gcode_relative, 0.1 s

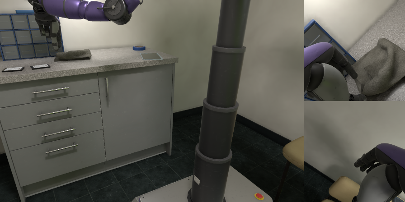R 660 78 1328, 0 0 -100, 100 0 0, 168, tips 26 -18 216, 37 182 218, 7 183 219, -22 184 213, -49 181 180. L -547 951 1013, 1 9 -100, -26 -96 -9, 32, tips 26 -43 218, 30 -126 219, 8 -76 130, -17 -70 115, -37 -69 104. Camera -663 -636 1231, 43 82 -39, 89 -46 0

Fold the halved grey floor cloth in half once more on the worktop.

T1 G91 G1 X0.1 Y0.0 Z0.0
T2 G91 G1 X5.0 Y1.8 Z-9.3 A0.6 B-0.3 C-0.9 S30.4
T2 M100 (thumb) 0.1 -1.5 0.0
